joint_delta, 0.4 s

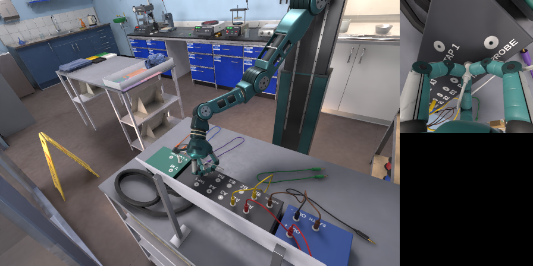R joints 23 39 48 35 -52 144, 637 -147 887, 9 20 -98, -99 -6 -11, 7, tips 0 -10 136, 12 7 138, -10 6 137. Torso joints 759. Base. Camera 1043 224 1503, -59 -54 -60, -59 79 -12

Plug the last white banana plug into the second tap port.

R499500511498493507493t500512490i479488482m517490484 B500500500
